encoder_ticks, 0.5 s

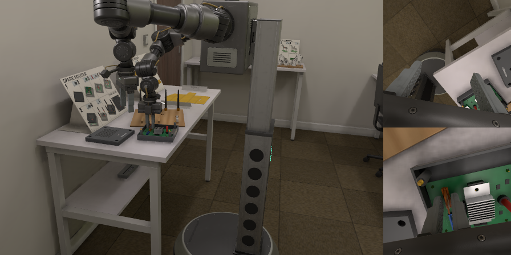R joints 76 -6 -117 84 -63 -11 -98, 418 15 39, 0 0 -100, -99 -15 0, 14. L joints 108 56 -120 136 -72 -4 31, 370 349 238, 1 0 -100, 70 -71 0, 80. Torso joints 855. Base. Camera -197 1456 596, 25 -91 -34, -96 -28 2
2907,1976,712,3000,1331,1918,932,14,3274,2684,680,3593,1226,1999,2405,80,855,0,0,2048

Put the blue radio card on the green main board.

2967,2038,739,3094,1304,1936,939,14,3274,2682,680,3594,1225,1999,2408,80,855,0,0,2048
